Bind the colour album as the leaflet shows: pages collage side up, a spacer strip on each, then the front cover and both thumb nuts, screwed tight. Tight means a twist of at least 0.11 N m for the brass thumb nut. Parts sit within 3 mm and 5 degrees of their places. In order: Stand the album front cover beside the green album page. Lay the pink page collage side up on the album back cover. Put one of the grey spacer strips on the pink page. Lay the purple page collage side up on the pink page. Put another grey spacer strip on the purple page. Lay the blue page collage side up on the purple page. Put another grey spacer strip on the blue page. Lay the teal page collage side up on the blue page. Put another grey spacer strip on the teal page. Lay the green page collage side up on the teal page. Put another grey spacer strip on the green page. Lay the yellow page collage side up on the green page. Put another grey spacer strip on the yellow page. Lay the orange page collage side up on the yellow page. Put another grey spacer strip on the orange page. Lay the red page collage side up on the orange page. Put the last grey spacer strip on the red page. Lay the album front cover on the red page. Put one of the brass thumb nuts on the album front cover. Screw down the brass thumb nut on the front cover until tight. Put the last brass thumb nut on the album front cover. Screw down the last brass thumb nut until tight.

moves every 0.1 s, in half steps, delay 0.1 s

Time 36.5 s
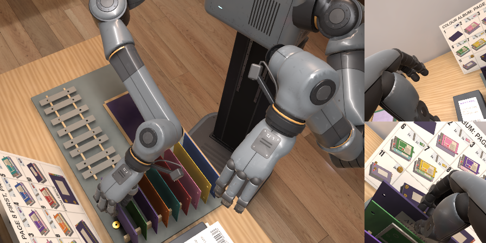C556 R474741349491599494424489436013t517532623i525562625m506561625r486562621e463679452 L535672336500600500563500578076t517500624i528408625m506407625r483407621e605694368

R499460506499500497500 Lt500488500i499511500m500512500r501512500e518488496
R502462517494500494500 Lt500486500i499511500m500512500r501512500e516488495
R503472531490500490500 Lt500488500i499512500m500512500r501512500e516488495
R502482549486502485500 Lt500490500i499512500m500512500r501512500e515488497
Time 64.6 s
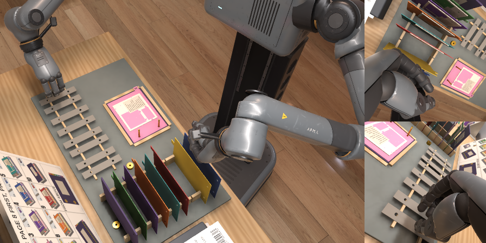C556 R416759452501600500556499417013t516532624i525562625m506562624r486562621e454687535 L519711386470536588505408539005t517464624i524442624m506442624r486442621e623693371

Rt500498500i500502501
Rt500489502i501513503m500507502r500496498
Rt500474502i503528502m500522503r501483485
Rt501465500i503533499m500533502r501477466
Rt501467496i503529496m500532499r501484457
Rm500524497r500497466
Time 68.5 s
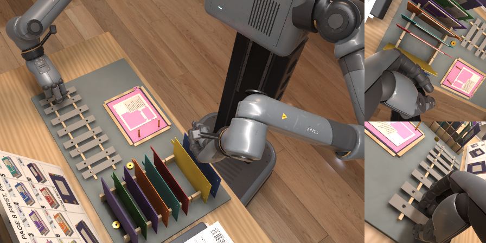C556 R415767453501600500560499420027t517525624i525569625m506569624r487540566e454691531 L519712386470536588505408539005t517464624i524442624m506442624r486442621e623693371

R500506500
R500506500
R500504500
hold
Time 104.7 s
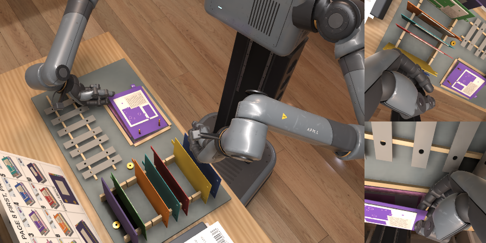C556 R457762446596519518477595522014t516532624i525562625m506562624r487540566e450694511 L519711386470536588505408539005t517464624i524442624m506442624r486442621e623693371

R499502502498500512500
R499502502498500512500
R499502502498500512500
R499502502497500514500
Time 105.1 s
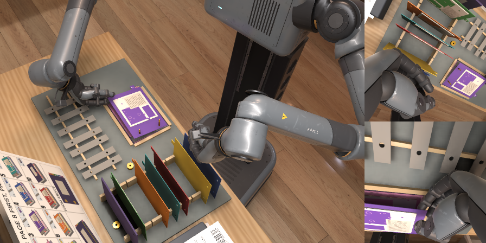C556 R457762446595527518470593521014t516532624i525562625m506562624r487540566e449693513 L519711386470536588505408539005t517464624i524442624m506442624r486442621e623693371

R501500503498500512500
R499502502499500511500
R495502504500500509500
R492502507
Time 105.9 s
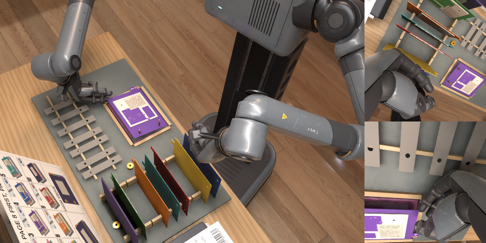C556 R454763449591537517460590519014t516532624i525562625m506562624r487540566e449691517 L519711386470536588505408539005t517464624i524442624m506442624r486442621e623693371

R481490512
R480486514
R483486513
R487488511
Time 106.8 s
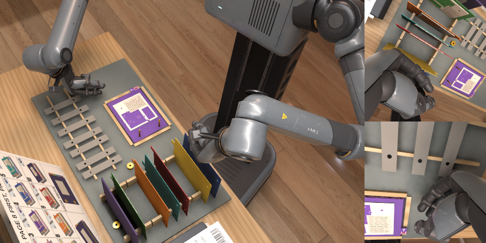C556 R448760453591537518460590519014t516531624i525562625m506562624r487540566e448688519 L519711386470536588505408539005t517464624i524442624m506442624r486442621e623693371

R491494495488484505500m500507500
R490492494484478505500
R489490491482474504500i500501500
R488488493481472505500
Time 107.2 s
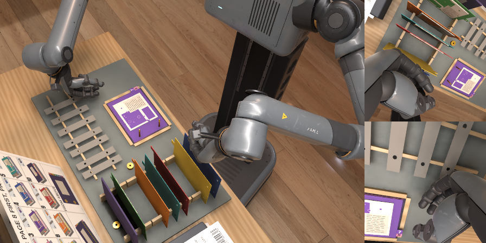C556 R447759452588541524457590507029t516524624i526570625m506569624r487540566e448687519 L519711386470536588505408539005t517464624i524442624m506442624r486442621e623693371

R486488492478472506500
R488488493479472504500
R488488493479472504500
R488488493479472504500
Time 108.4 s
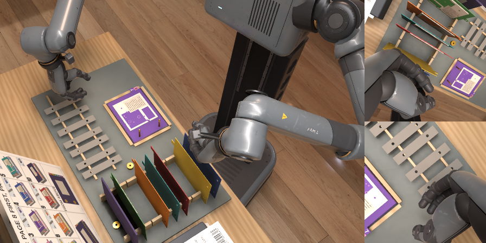C556 R438752449558567547465572440029t516524623i526570625m506570624r487540566e447681524 L519711386470536588505408539005t517464624i524442624m506442624r486442621e623693371

R489492496479472504500
R489494496479472504500
R489500496479472504500
R489506496479472504500
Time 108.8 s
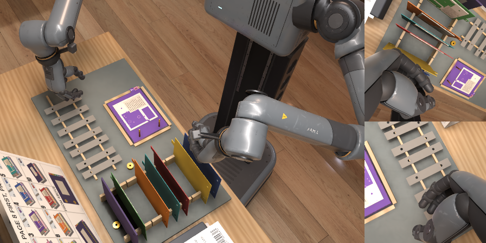C556 R435750448545576547477560424029t516524623i526570625m506570624r487540566e448679527 L519711386470536588505408539005t517464624i524442624m506442624r486442621e623693371

R489508496481472505500
R488512498481474505500
R488512498479474504500
R488512498478472506500
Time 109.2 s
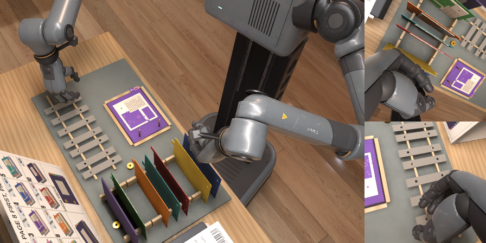C556 R432752447532584543492548412029t516524623i526570625m506570624r487540566e449680529 L519711386470536588505408539005t517464624i524442624m506442624r486442621e623693371

R488512498478472506500
R488510498479472504500
R488512498479472504500
R488510498481472505500
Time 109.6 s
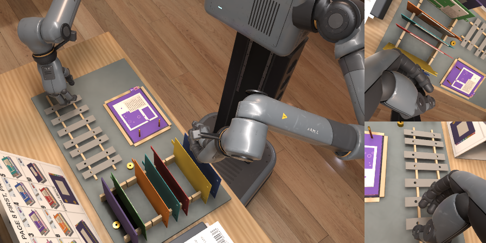C556 R428755446519592533512531406029t516524623i526570625m506570624r487540566e450682531 L519711386470536588505408539005t517464624i524442624m506442624r486442621e623693371

R488510498481472505500
R488510498479472504500
R488512498479472504500
R488514500479472504500
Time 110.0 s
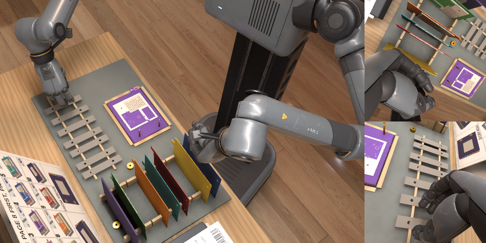C556 R425758446511597523529519406029t516524623i526570625m506570624r487540566e451683531 L519711386470536588505408539005t517464624i524442624m506442624r486442621e623693371

R487512499478472506500
R488512498480474507500
R489512499481474505500
R489514499485476503500
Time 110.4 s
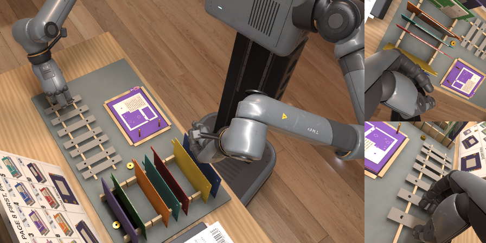C556 R422760445503600509548506412029t516524623i526570625m506570624r487540566e452686531 L519711386470536588505408539005t517464624i524442624m506442624r486442621e623693371

R491516500489484503500
R496518500494490503500
R499520502497496501500
R500516500
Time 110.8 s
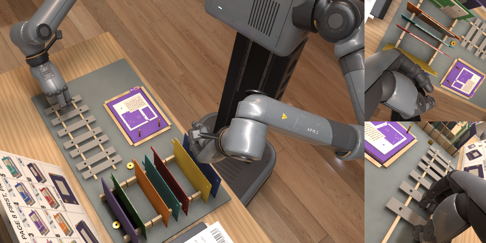C556 R420765444500600500559500419029t516524623i526570625m506570624r487540566e453691529 L519711386470536588505408539005t517464624i524442624m506442624r486442621e623693371

R500512500
R500510500
R500508500
hold
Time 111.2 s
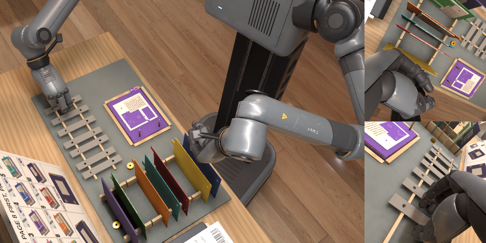C556 R420767444501600500559500419029t516524623i526570625m506570624r487540566e453692528 L519711386470536588505408539005t517464624i524442624m506442624r486442621e623693371

hold
hold
Rt500505500i499495500m500495500
hold
Rt500505500i499494500m500495500
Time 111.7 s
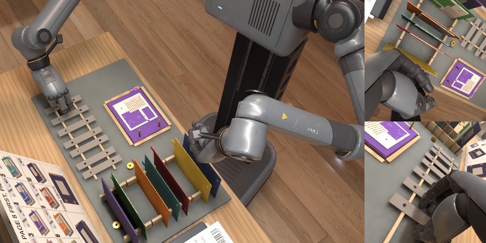C556 R420768444500600500559500419022t516527624i525566625m506566624r487540566e453692528 L519711386470536588505408539005t517464624i524442624m506442624r486442621e623693371

Rt500504500i499494500m500495500
Rt500504500i499494500m500495500
Rt500504500i499494500m500495500
Rt500499500i500500499m500495500
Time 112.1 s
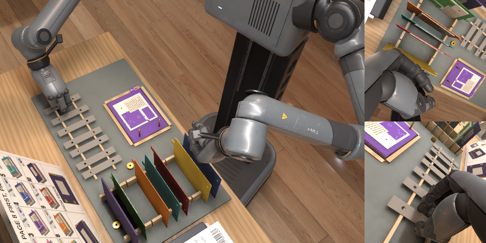C556 R420768444500600500559500419014t516530624i525561625m506561625r487540566e453692528 L519711386470536588505408539005t517464624i524442624m506442624r486442621e623693371

Rt501506498i500496498m500498498
Rt501507498r500500498
Ri500496499m500499499r500500497
Rt501505499
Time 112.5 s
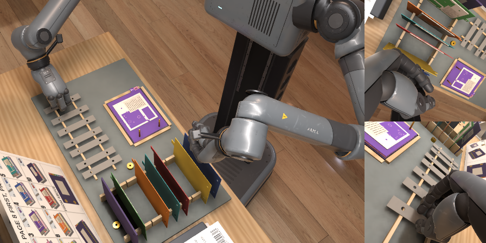C556 R420767444500600500559500419007t517535623i524557624m506559623r487540565e453692528 L519711386470536588505408539005t517464624i524442624m506442624r486442621e623693371

Rt501505499i500497500m500498500r500500498
Rt501506498m500497499r500501498
Rt501507498i500497499r500501498
Rt501508498r500501498
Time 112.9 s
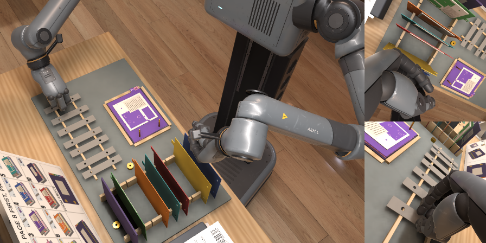C556 R420767444500600500559500419006t517535623i524555624m506559624r487541562e453692528 L519711386470536588505408539005t517464624i524442624m506442624r486442621e623693371

Rt501506498i500499499m500498499r500500499
Rt500499500i500505501m500504500r500499502
Rt500491501i501512501m500510501r500499505
Rt500488501i501513501m500511501r500499505
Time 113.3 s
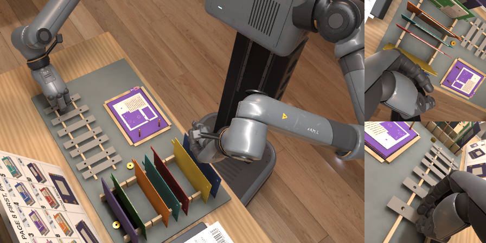C556 R420767444500600500559500419008t517535622i524557624m506561624r487540562e453692529 L519711386470536588505408539005t517464624i524442624m506442624r486442621e623693371

Rt500487501i501512501
Ri500505500
Rt500498500
hold
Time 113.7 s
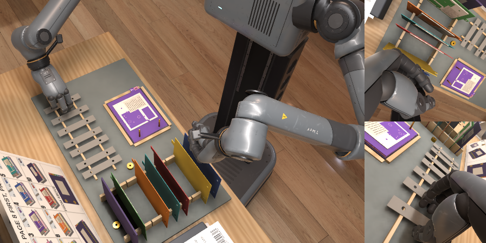C556 R420768444501600500559500419032t517522624i526571625m506570625r487540566e453692528 L519711386470536588505408539005t517464624i524442624m506442624r486442621e623693371

R500498500
R500496500
hold
hold
R502498501
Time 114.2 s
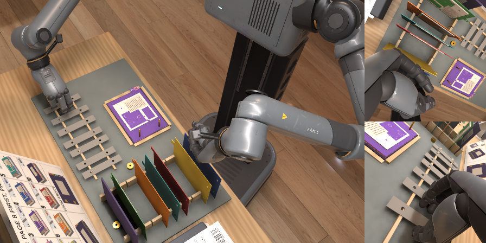C556 R420767444500600500559500419032t517522624i526571625m506570625r487540566e453692529 L519711386470536588505408539005t517464624i524442624m506442624r486442621e623693371

hold
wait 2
R498502499
R498504499
R500508500
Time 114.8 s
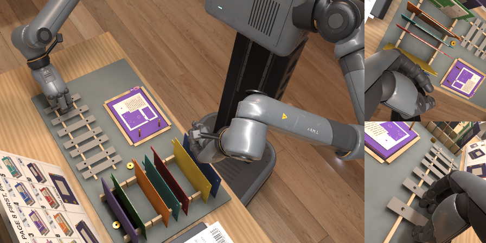C556 R420767444501600500559500419032t517522624i526571625m506570625r487540566e453692528 L519711386470536588505408539005t517464624i524442624m506442624r486442621e623693371

R499508502
R499506502
R500504500
hold
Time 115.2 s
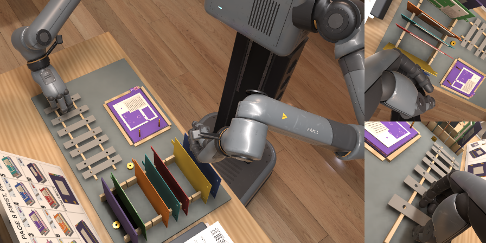C556 R420769445501600500559500419032t517522624i526571625m506570625r487540566e453693528 L519711386470536588505408539005t517464624i524442624m506442624r486442621e623693371

hold
hold
Rt500505500i500495500m500495500
hold
Rt500505500i500495500m500495500
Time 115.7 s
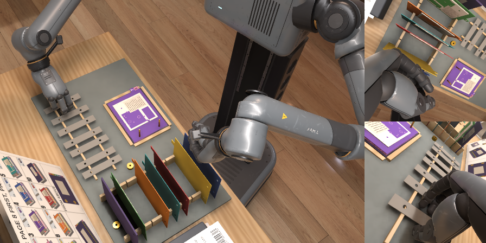C556 R420769444500600500559500419024t517526624i525567625m506567625r487540566e453693528 L519711386470536588505408539005t517464624i524442624m506442624r486442621e623693371

Rt500504500i500495500m500495500
Rt500504500i500495500m500495500
Rt500499500i500497500m500499500
Rt500507498i500498499m500497498
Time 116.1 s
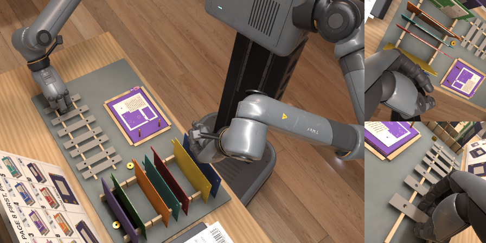C556 R420769444500600500559500419019t517527624i525563625m506563625r487540566e453693528 L519711386470536588505408539005t517464624i524442624m506442624r486442621e623693371

Rt501514496i500495498m500495497r500500497
Rt502520494i499493497m500492496
Rt502518495i499492498r500500497
Rm500492497r500500497
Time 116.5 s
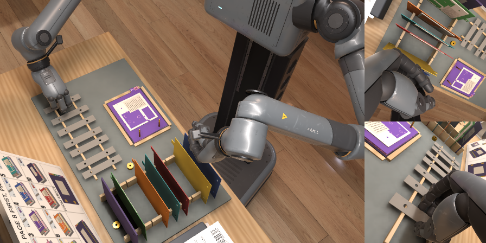C556 R420769444500600500559500419016t517530623i525563624m506562624r487540563e453692528 L519711386470536588505408539005t517464624i524442624m506442624r486442621e623693371

Rr500500497
Ri499491497r500500497
hold
R501498503r500501497
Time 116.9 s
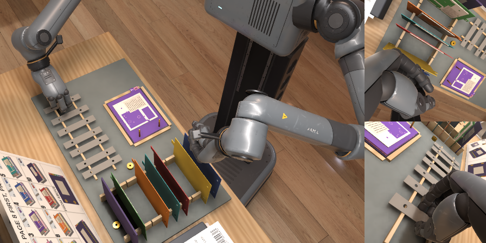C556 R420769444500600500559500419016t517530623i525562624m506562624r487540560e453692528 L519711386470536588505408539005t517464624i524442624m506442624r486442621e623693371

R501494503
R499492502
R502486501t502513495m500493497r500501499e496486507
R503474502
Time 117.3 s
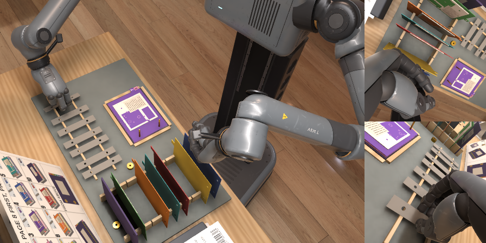C556 R420766445501600500559500419009t517534622i525559623m506560623r487541557e453691529 L519712386470536588505408539005t517464624i524442624m506442624r486442621e623693371

R509464505
R514454508t502514496m500494499r500501499
R523454504t500506499i500496499m500497500
R537464496i500495499m500496499
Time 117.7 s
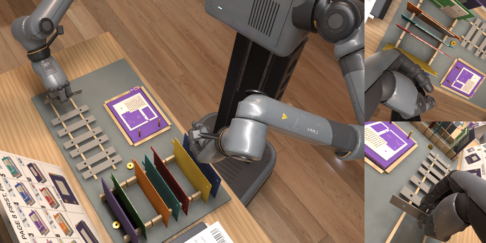C556 R423758446500600500559500419000t518542620i524557623m506556623r486542556e453685534 L519711386470536588505408539005t517464624i524442624m506442624r486442621e623693371

R553476484t500507498i499494499m500495498
R568488474t501508497i499493498m500495498
R579498466500502500500t501509497m500495498
R584502465m500495498
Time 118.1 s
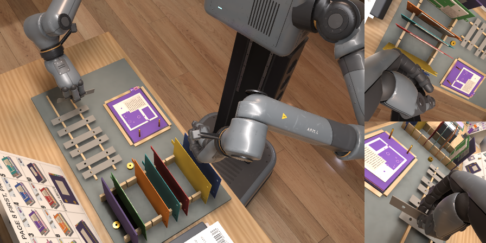C556 R437754441500600500558500419000t517541621i524556623m506554622r486543556e453683537 L519711386470536588505408539005t517464624i524442624m506442624r486442621e623693371

R587502464498502499500e501502498
R589502465t501510496m500495498
R586500466i499493498
R586500466500502500500
